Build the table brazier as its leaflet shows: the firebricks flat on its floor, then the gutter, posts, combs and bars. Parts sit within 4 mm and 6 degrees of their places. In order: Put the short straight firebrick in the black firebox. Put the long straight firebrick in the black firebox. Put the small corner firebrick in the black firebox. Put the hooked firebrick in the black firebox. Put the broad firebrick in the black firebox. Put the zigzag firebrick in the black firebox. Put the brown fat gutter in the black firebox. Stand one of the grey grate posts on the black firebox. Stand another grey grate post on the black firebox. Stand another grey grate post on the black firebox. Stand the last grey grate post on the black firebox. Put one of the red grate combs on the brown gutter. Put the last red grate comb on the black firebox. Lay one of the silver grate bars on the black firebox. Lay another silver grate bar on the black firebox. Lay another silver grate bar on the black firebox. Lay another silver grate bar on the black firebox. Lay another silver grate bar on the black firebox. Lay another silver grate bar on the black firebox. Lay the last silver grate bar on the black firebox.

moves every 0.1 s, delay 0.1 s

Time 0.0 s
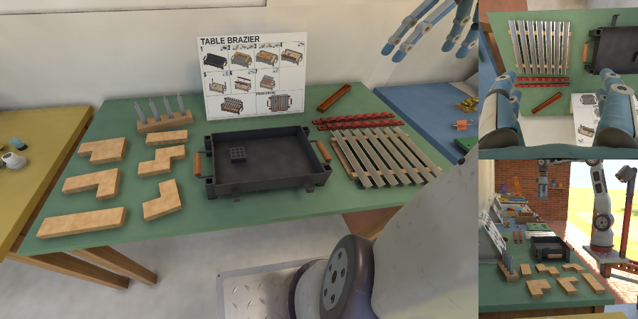C549 R599538365500600500401500486126t518426647i518574647m482574647r482426647e556468281

hold
Rt500498499i500503499m500503499r500497499
Rt500490495i500510495m500510495r500490495
Rt500481488i500520489m500520489r500480489
Rt500477483i500524484m500524484r500476484
Rt500482485i500519486m500519486r500481486
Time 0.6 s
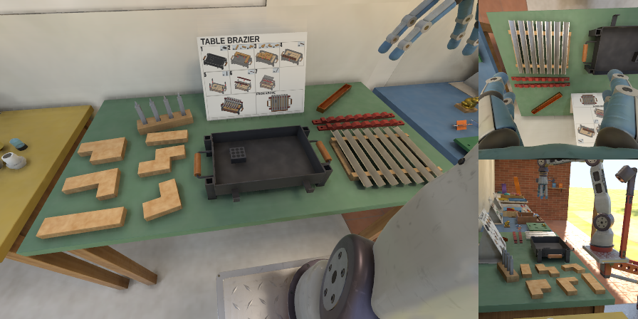C549 R599538365500600500401500486126t518411638i518588640m482588640r482412640e556468281

Rt500492492
hold
hold
R499500500
R496501499
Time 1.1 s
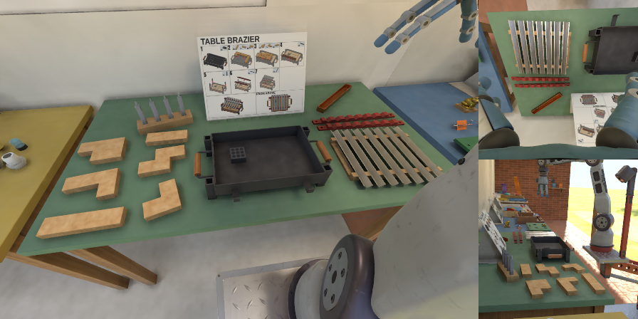C549 R599538365500600500401500486126t518399627i518602629m482602629r482398629e556468281

R490503499i500499500m500499500r500501500
R481506500
R472508500t500502502i500499501m500499501r500501501
R462511499i500501499m500501499r500499499
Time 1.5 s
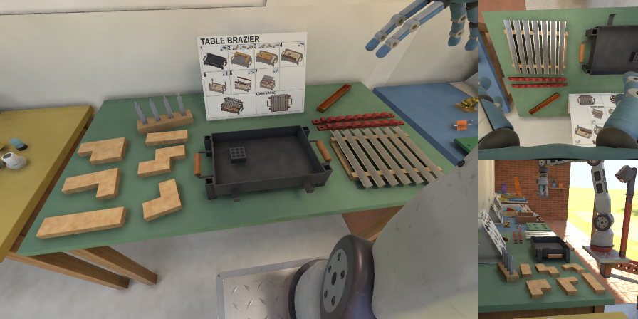C549 R593540364500600500401500486126t518399627i518598631m482598631r482402631e555467279

R455513499i500499500m500499500r500501500
R452515500t500501501i500497503m500497503r500503503
R452515500t500505503i500493505m500493505r500507505
R451515500t500502502i500499500m500499500r500501500
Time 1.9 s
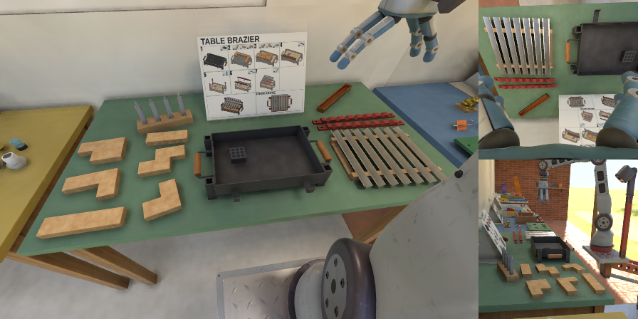C549 R575546364501600500401501486126t518402629i518597632m482597632r482403632e550466275

R451516499t500502501i500496502m500496502r500504502
R451516498i500502498m500502498r500498498
R451516498t500503502i500497502m500497502r500503502
R451517498t500505504i500493505m500493505r500507505
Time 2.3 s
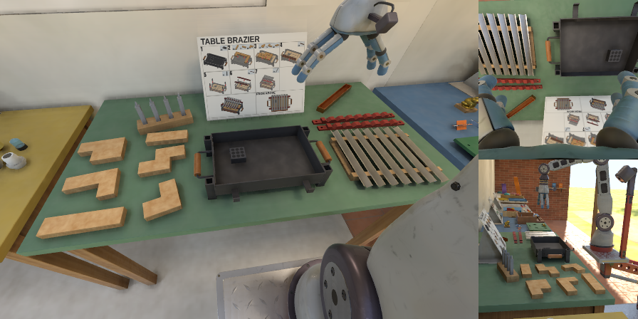C549 R554553364501600500401501486126t518405631i518594634m482594634r482406634e546465273

R451518499t500501501i500499500m500499500r500501500
R452517501t500502502i500498500m500498500r500502500
R454515502t500500501i500502498m500502498r500498498
R459513501
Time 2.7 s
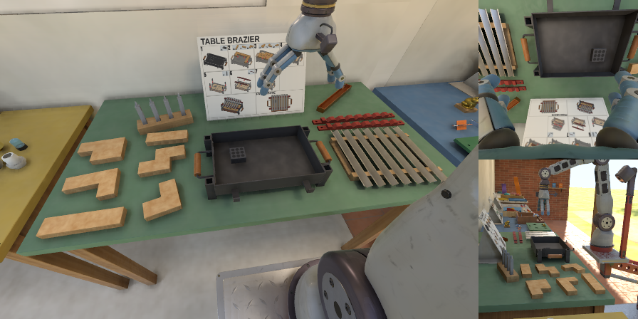C549 R533560364501600500401501486126t518408634i518590636m482590636r482410636e543466274

R466512499
R477509499
R486506499
hold
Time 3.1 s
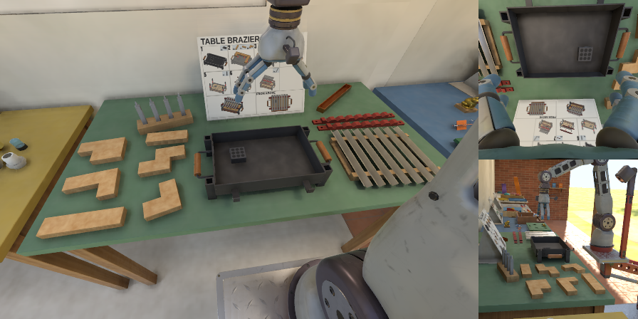C549 R521564363501600500401501486126t518408635i518592635m482592635r482408635e540466278

R498501500
hold
hold
R496500500
R490501501
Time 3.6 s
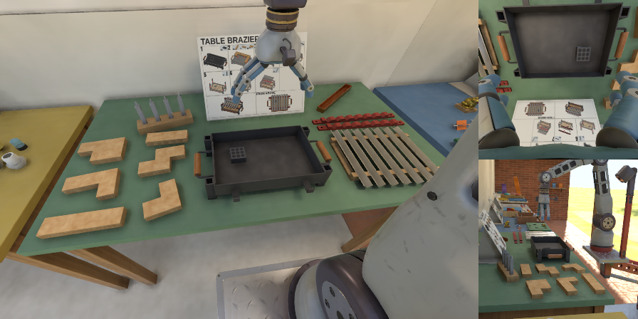C549 R520565363500600500401500486126t518408635i518592635m482592635r482408635e539466278

R481503503
R473506506501500500500
R464508508
R457509509502500500500t500501501i500499501m500499501r500501501
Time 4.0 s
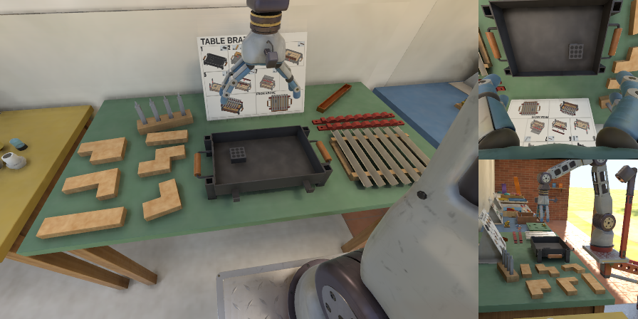C549 R510567365500600501401500486126t518408635i518592635m482592635r482408635e537467281

R453510510
R451510511502500501500
R452512513
R453513513501500501500t500501500
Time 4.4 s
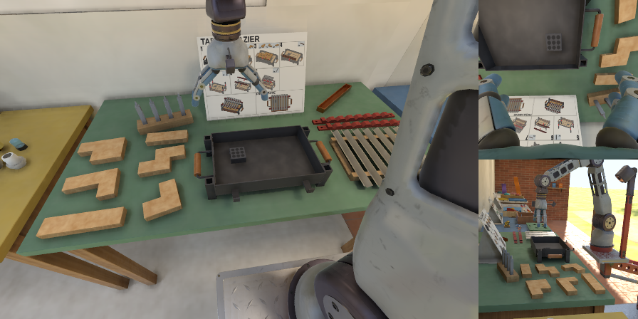C549 R490571370500600503401501487126t518409636i518591636m482591636r482409636e529470289

R453514513501499501500
R453514511502499501500
R452516511502500501500
R452518511t500501501i500499501m500499501r500501501
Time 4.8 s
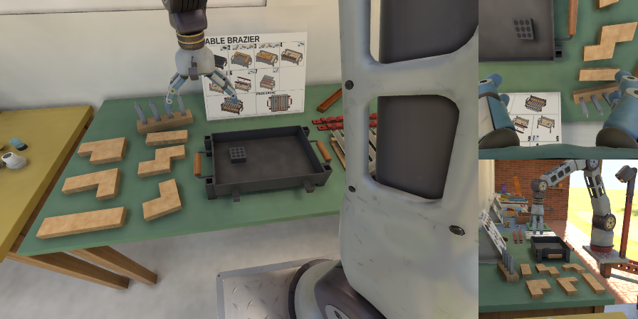C549 R470577375500600505401501486126t518410636i518591636m482591636r482409636e519476298

R453521511501500501500t500502501i500495503m500495503r500505503
R455524510t500500501i500499501m500499501r500501501
R459529509502500501500
R463533508
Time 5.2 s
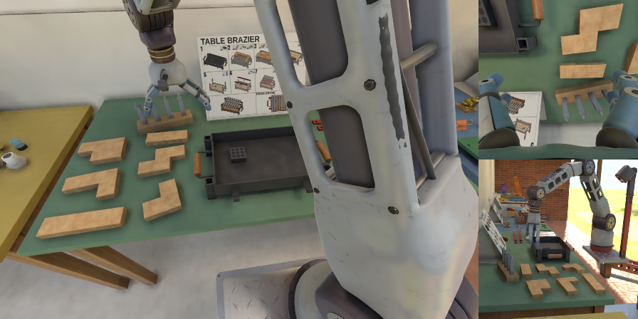C549 R451586379500600506401500486126t518410637i518589637m482589637r482411637e506484307

R466535507
R470537507
R475533506
R481527505
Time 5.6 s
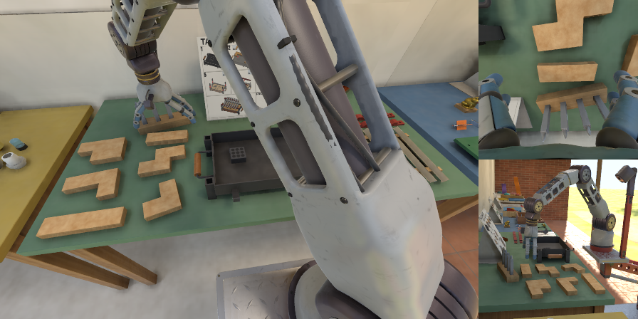C549 R437601382500600507401500486126t518410637i518589637m482589637r482411637e495495314

R487518503
R492511502
hold
hold
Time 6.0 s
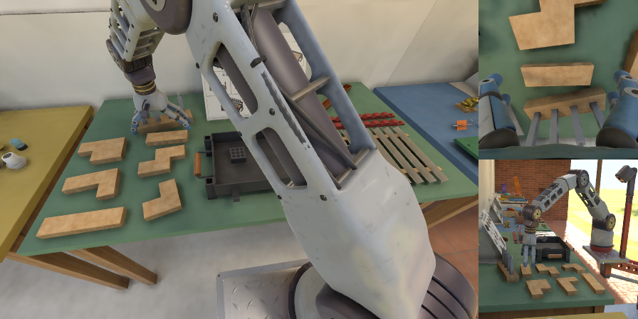C549 R432608384499600507401500486126t518410637i518589637m482589637r482411637e489502317

hold
hold
R500504500
R501508501
R502515501
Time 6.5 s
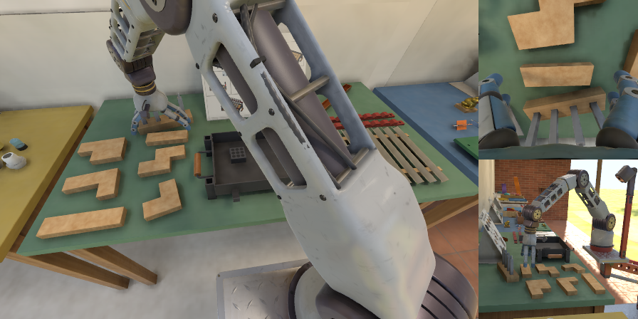C549 R432608384499600507401500486126t518410637i518589637m482589637r482411637e489502317

R503520501500499500500
R502523501
R501522501
R500517501
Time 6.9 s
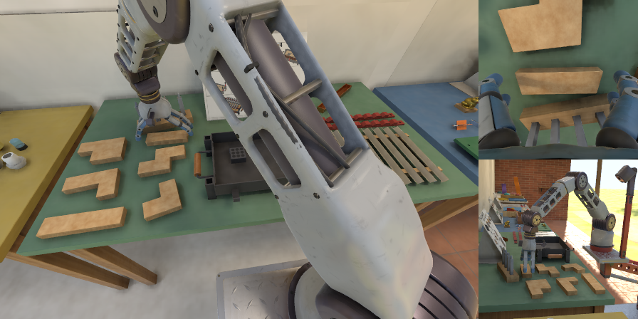C549 R433616384499600507401500485126t518410637i518589637m482589637r482411637e488505320

R500510500
R500505500
hold
hold
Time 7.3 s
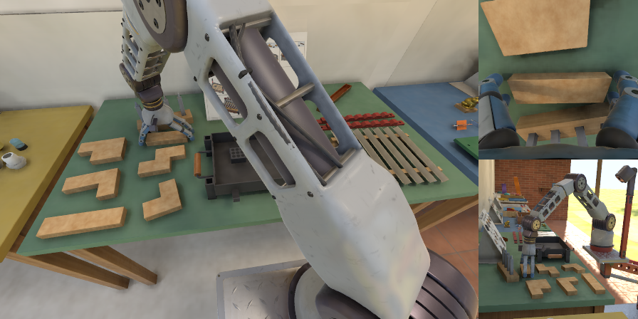C549 R433621384499600507401500485126t518410637i518589637m482589637r482411637e487507321

hold
Rt500502500i500499500m500499500r500501500
hold
Rt500502501i500498501m500498501r500502501
Rt500507504i500490505m500490505r500510505
Rt500499500i500500501m500500501r500500501
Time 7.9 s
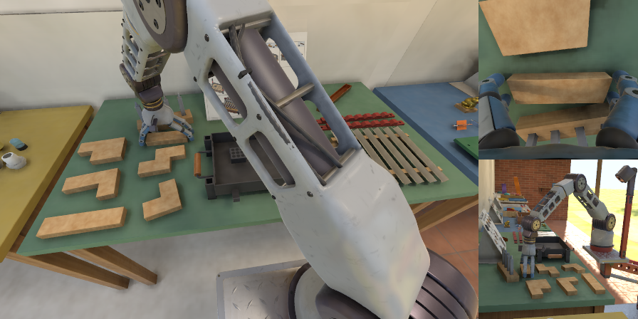C549 R433621384499600507401500485126t518412638i518588638m482588638r482412638e487507321

Rt500501501i500500501m500500501r500501501
Rt500505502i500490504m500491504r500509504
Rt500517507i500473509m500473509r500526509
Rt500520508i500468510m500468510r500531510
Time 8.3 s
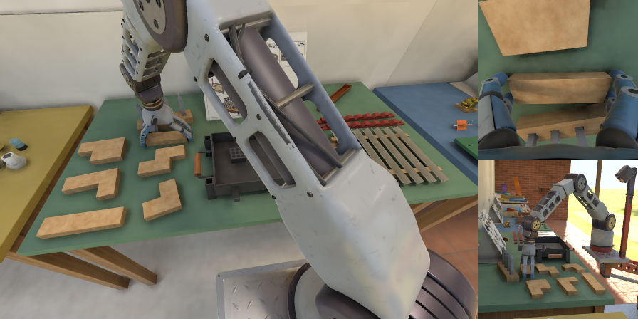C549 R433621384499600507401500485126t518418641i518582641m482582641r482419641e487507321

R500500500500500499500t500528508i500454509m500455509r500547509
Rm500455508
Ri500456508r500546508
hold
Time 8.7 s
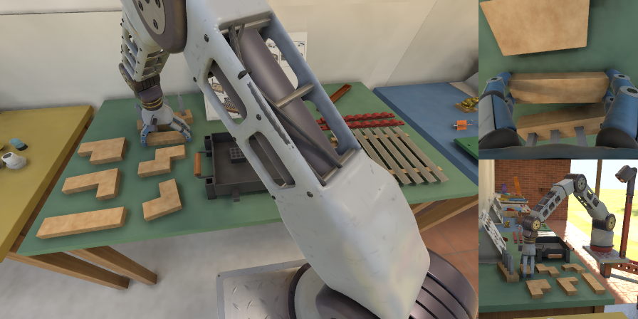C549 R433621384499600507401501485126t518421642i518579642m482579642r482420642e487508321

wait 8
R500496500
R500491499
R500482499
R500474499
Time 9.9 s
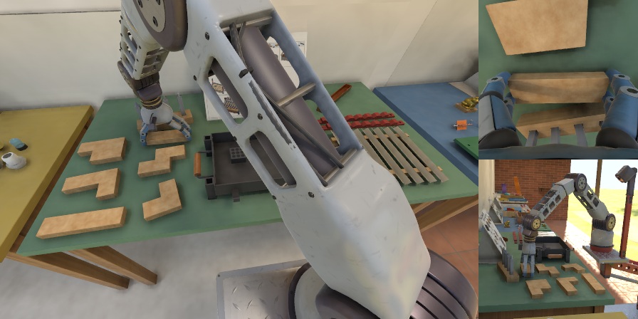C549 R433619384500600507401501485126t518420642i518579642m482579642r482420642e487507321

R502464498
R506458495
R514457492
R522460491
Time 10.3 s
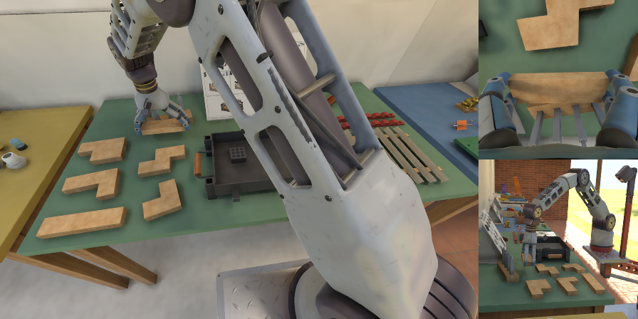C549 R435604383500600507401501485126t518420642i518579642m482579642r482420642e491500316

R534470489
R543483489
R549494489
R549498488t500526507i500455508m500455508r500546508
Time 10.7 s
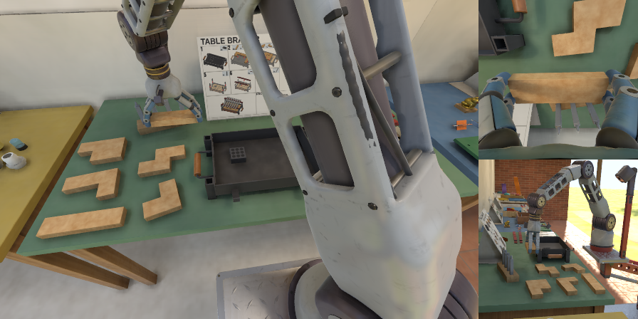C549 R450594378499600507401500485126t518420642i518579642m482579642r482420642e501488309

R550499489500501500500
R550499491
R550498492
R550498492
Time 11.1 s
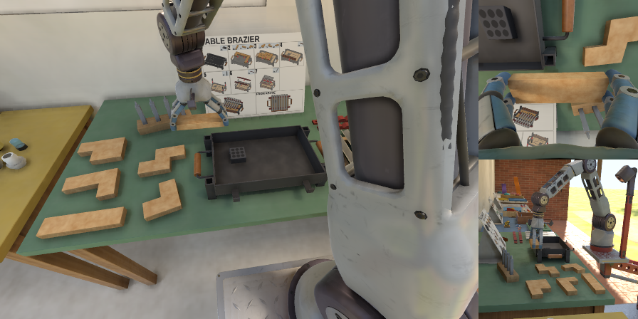C549 R471594374499600507401500486126t518420642i518579642m482579642r482420642e513480304

R551499493
R552500494
R551500494
R550501493500501499500
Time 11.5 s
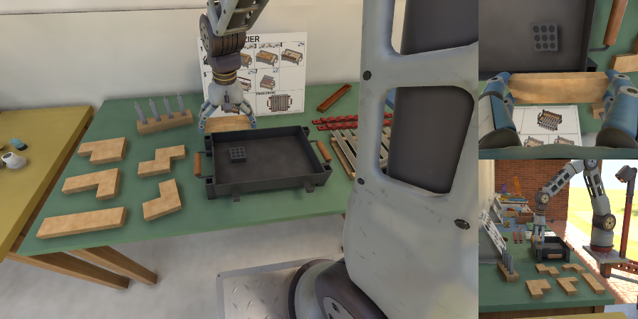C549 R493594371499600507401500486126t518420642i518579642m482579642r482420642e524475299

R549504493
R547506495
R541508499
R533508502
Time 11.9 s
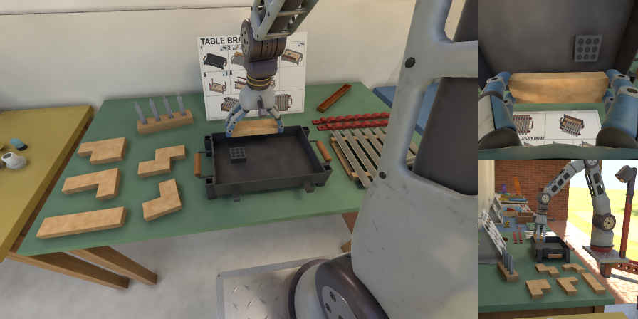C549 R513596369499600507401500487126t518420642i518579642m482579642r482420642e533472295

R522507502
R513504501
R506502501
Rt500525507r500547508
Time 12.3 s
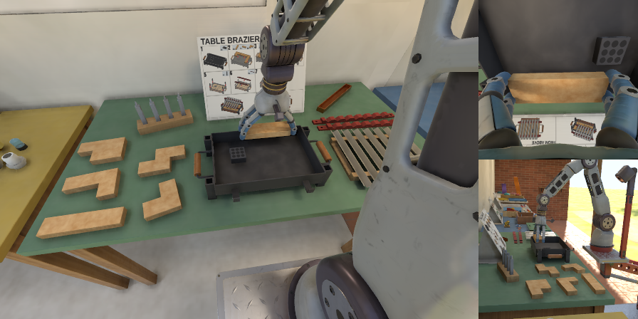C549 R522599369499600507401500487126t518420642i518579642m482579642r482420642e536472297

hold
hold
R499503500
R499507500
R499513502
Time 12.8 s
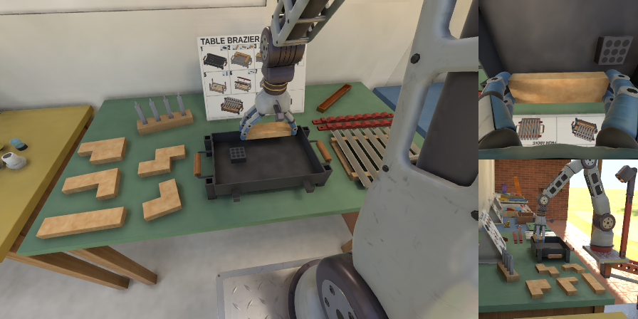C549 R522600370500600507401501487126t518420642i518579642m482579642r482420642e536472298

R499516503
R500518502
R501517501501500500500
R501513501
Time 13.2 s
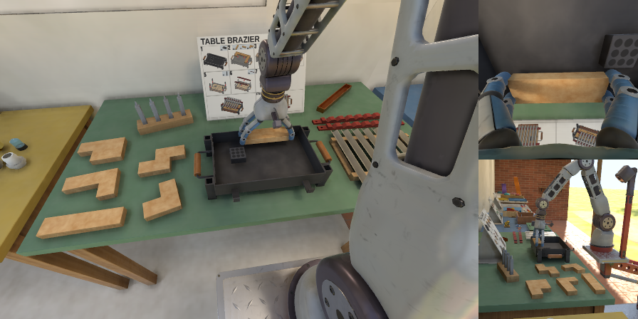C549 R521606370500600507401501487126t518420642i518579642m482579642r482420642e535475303

R500509501
R500505500
hold
hold
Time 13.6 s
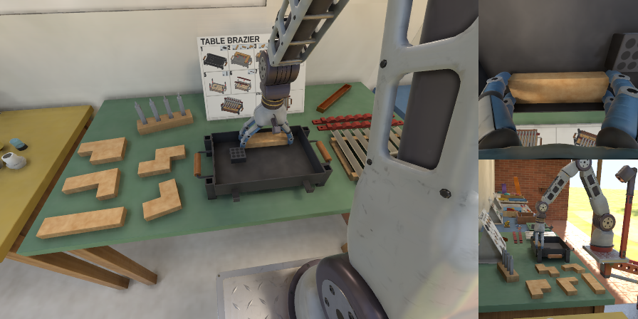C549 R521610371499600508401500487126t518420642i518579642m482579642r482421642e534476306

R499501500
R498500500
hold
R499500500500500499500
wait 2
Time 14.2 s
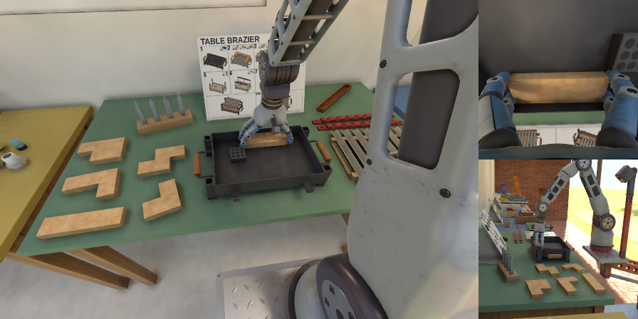C549 R521610371499600507401500487126t518420642i518579642m482579642r482420642e534476306

R500499500500500500500t500524507i500455508m500455508
hold
hold
hold
R500500500t500520506i500462508m500462508r500540508
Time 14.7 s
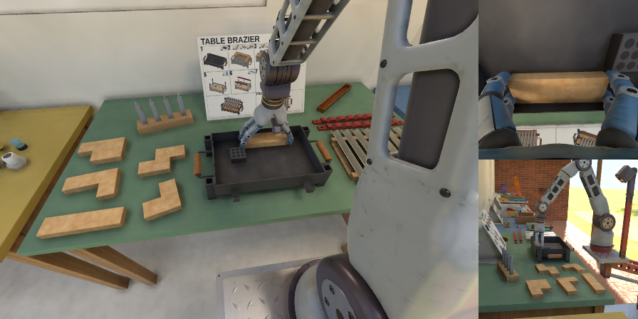C549 R521610371498600507401499487126t518420642i518579642m482579642r482420642e534476306

Rt500508503i500484505m500484505r500516505
Rt500499500i500500501m500500501r500499500
Ri500501500m500501500
Rt500501500i500501499m500501499r500501500
Rt500501500i500501499m500500499r500501500
Rt500499498i500503498m500502498r500498498
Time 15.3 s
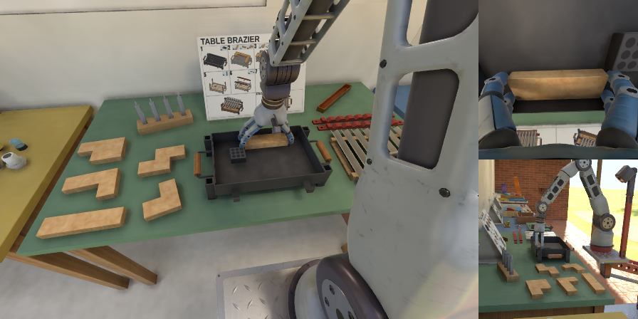C549 R521611371498600508401499487126t518418641i518580642m482580642r482418641e534476306

Rt500497498i500504497m500503498r500497498
Rt500497497i500505496
Rt500498499m500501500r500499500
Ri500505497m500499501r500501501
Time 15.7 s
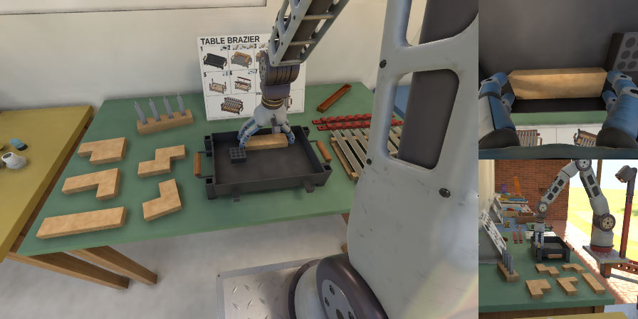C549 R521610371499600508401500487126t518415639i518581640m482583640r482416639e534476306

Rt500501501m500497502r500503502
Ri500504498
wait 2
R499497499i500503499
R499492498500499499500
